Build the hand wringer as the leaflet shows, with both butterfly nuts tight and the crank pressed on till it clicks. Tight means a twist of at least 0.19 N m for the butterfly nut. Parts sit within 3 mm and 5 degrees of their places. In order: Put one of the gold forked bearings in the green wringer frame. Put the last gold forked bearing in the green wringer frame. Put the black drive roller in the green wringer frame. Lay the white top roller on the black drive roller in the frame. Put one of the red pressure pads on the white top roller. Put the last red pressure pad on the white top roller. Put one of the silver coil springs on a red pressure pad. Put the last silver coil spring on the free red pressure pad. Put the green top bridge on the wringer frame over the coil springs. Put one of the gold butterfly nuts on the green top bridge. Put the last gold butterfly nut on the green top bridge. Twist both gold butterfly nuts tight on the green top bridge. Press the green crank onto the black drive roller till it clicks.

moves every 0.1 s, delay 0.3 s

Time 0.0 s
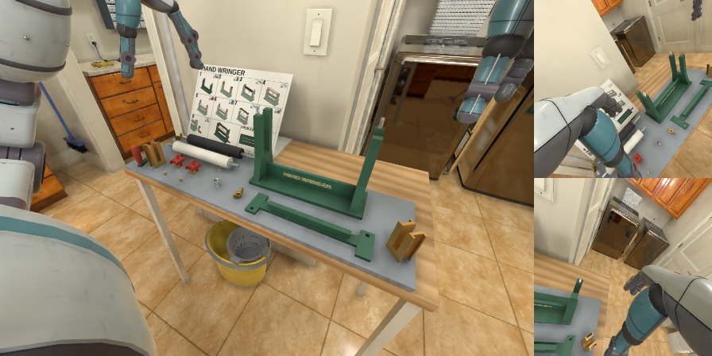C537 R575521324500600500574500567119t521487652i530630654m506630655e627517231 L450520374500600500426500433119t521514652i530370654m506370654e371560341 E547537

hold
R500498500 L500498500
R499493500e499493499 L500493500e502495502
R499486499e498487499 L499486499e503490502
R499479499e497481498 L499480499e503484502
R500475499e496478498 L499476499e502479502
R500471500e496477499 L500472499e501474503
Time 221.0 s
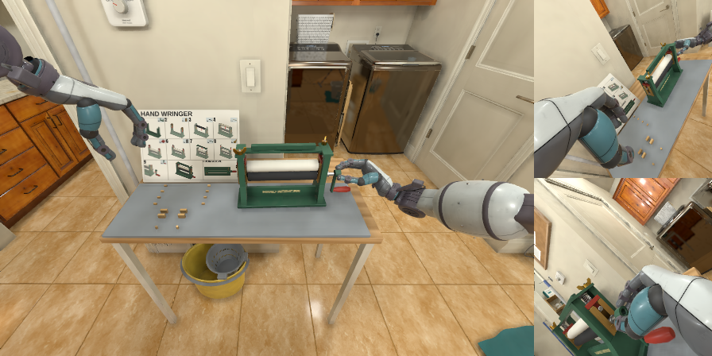C538 R569616405400506503501478598015t522539653i533574654m509575655e649560290 L417564364500600500452500412050t521477653i534407655m509407655e338524249 E496538

R492500500
R491500500
R491500500
R494500500
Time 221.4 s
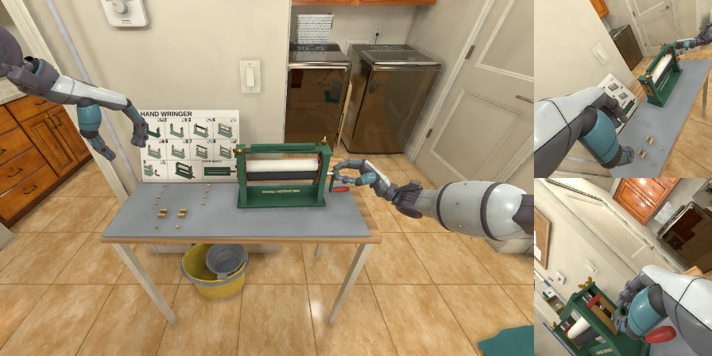C538 R567616405400506503501478597015t522539653i533574654m509575654e648560290 L417564364500600500452500412050t521477653i534407655m509407655e338524249 E496538

R496500501
R497500500
R497500500
hold
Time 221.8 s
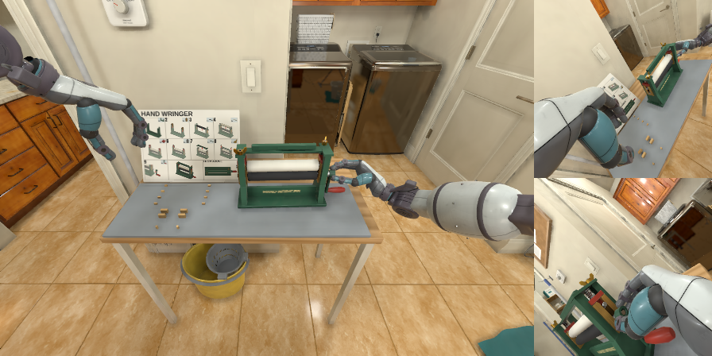C538 R564616405400506503501478598015t522539653i533574654m509575654e648561291 L417564364500600500452500412050t521477653i534407655m509407655e339524249 E496538

hold
hold
R500499500
R503499501
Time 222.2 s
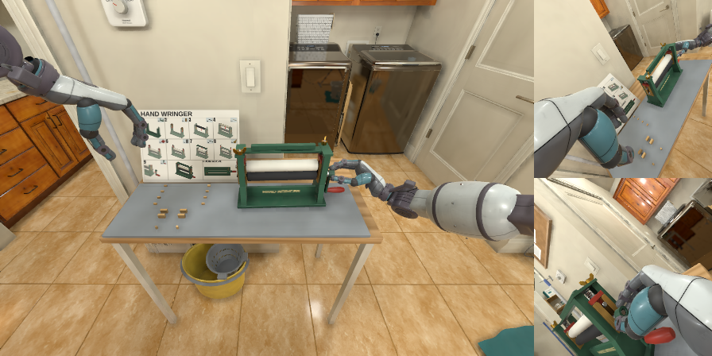C538 R564617405400506503501478598015t522539653i533574654m509575654e648561291 L417564364500600500452500412050t521477653i534407655m509407655e338524249 E496538

hold
hold
hold
hold
Rt501515496i499493498m499492496
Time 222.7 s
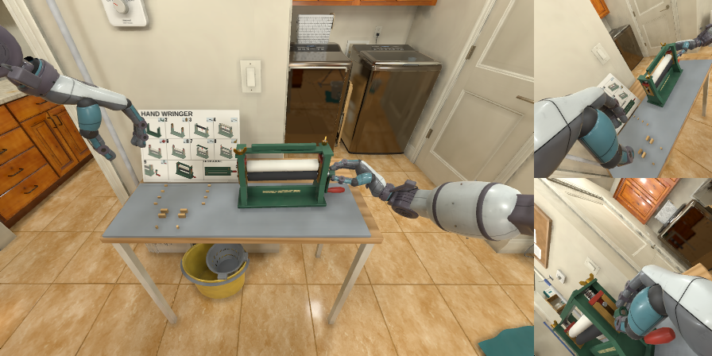C538 R564616405400506502501478598016t522538653i533574654m509575654e648561291 L417564364500600500452500412050t521477653i534407655m509407655e339524249 E496538

Rt500505499i500498499m500497499
Rt500499500i500501500m500501500
hold
Ri500501500m500501500
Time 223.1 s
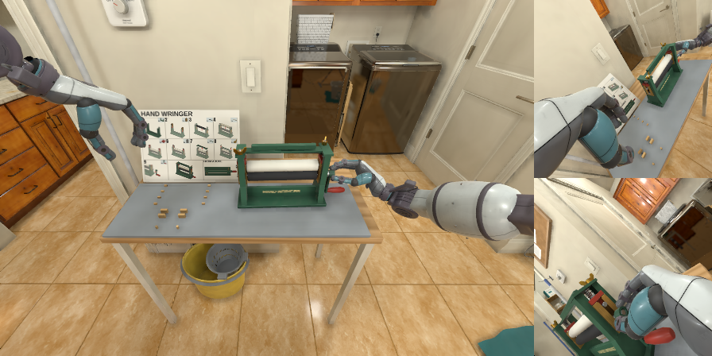C538 R564616405400506502501478598016t522538653i533574654m509575654e648561291 L417564364500600500452500412050t521477653i534407655m509407655e339524249 E496538

Rt500500499i500501500m500501500
Rt500498500i500503500m500503500
Rt500494500i500508500m500509499
Rt500489500i500512500m500511499
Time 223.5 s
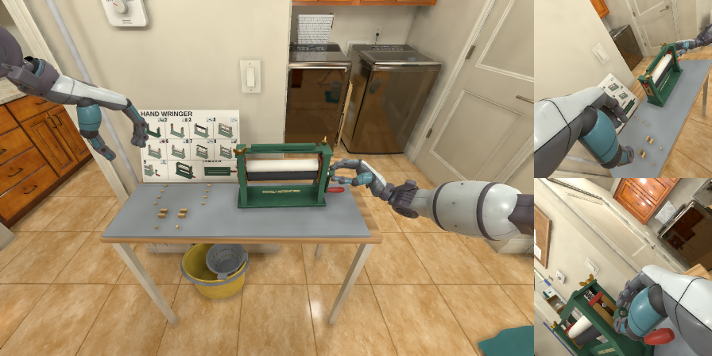C538 R564616405400506503501478598020t521536653i534575654m509577655e648561291 L417564364500600500452500412050t521477653i534407655m509407655e338524249 E496538

Rt500488500i500513500m500512500
Rt500490500i500511500m500510500
Rt500495500i500507500
Rt500499500m500503500
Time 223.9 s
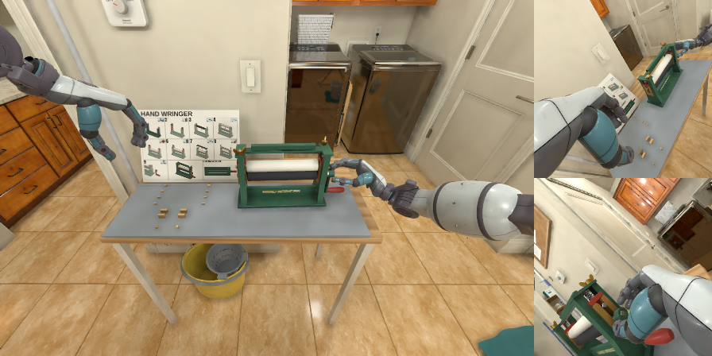C538 R564616405400506503501478598037t521528653i534585654m509586654e648561291 L417564364500600500452500412050t521477653i534407655m509407655e338524249 E496538

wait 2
R501501500
R503501500
R509500500
R517500501e501495501
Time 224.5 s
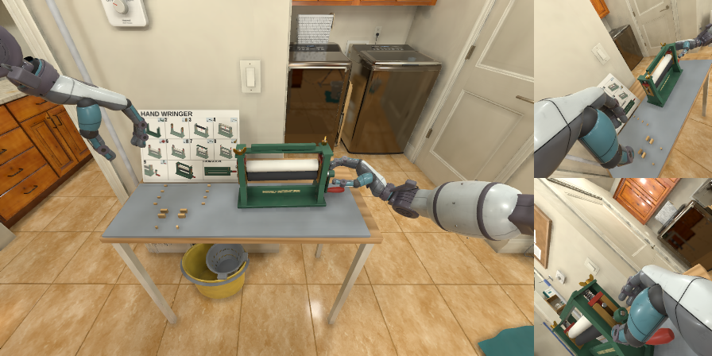C538 R564616405400506503501478598052t521522653i534594654m509594654e648561291 L417564364500600500452500412050t521477653i534407655m509407655e338524249 E496538

R525498501e503494498
R529494501
R529483501
R523473500
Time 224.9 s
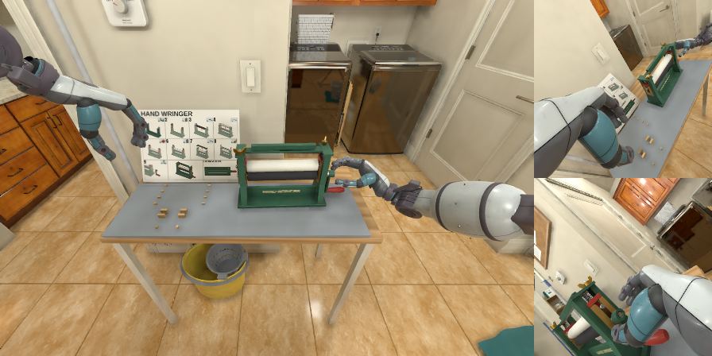C538 R568616406400506503501478597052t521522653i534594654m509594654e649560291 L417564364500600500452500412050t521477653i534407655m509407655e338524249 E496538

R514467500
R507469499
R503477500
R502485500e503491498
